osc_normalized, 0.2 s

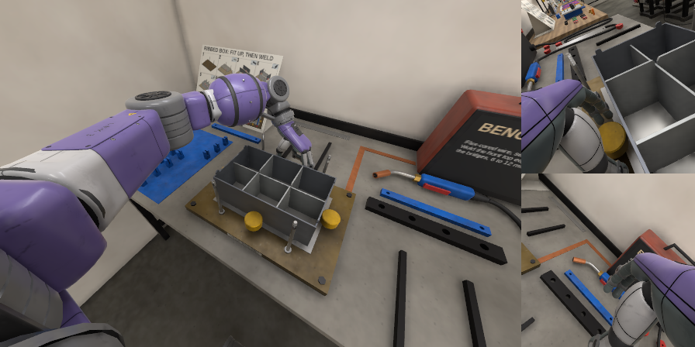R 491 -250 255, -1 0 -100, 96 29 -1, 63, tips 15 7 124, 23 86 126, 6 86 125, -10 40 66. L 551 168 55, -24 1 -97, 1 100 1, 63, tips 15 -8 124, 24 -86 126, 6 -86 125, -10 -40 65. Base. Camera 172 42 433, 60 36 -71, 52 -85 0

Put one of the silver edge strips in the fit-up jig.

[0.000, 0.000, 0.000, 0.000, 0.000, 0.000, -0.32, 0.000, 0.000, 0.000, 0.000, 0.000, 0.000, 0.000, 0.000, 0.000, 0.000, 0.000, 0.000, 0.011, -0.001, 0.034, 0.000, 0.000, 0.000, -0.32, 0.000, 0.000, 0.000, 0.000, 0.000, 0.000, 0.000, 0.000, 0.000, 0.000, 0.000, 0.000, 0.000, 0.000, 0.000]
